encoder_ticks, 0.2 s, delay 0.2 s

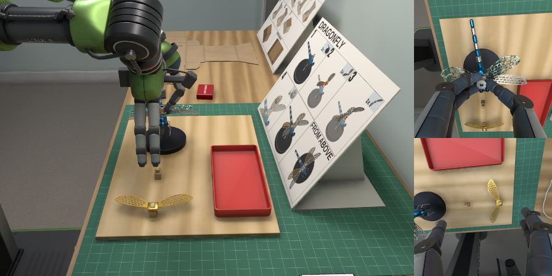R joints 10 5 86 40 -97 83, 491 -226 158, 0 0 -100, -1 -100 0, 126, tips 0 -75 146, 12 74 147, -12 74 147. L joints -35 7 76 -21 -50 -145, 496 -30 116, -1 0 -100, 99 -15 -1, 8, tips 0 13 146, 12 -11 147, -12 -12 147. Torso joints 841. Base. Camera 569 -835 544, 3 84 -54, 100 -4 0
2167,2109,3027,2500,939,2994,126,0,-75,146,12,74,147,-12,74,147,1655,2133,2918,1807,1485,396,8,0,13,146,12,-11,147,-12,-12,147,841,0,0,2048

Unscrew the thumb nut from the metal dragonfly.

2168,2109,3027,2500,939,2994,126,0,-75,146,12,74,147,-12,74,147,1626,2154,2890,1673,1388,661,0,0,10,146,12,-11,146,-12,-7,143,841,0,0,2048
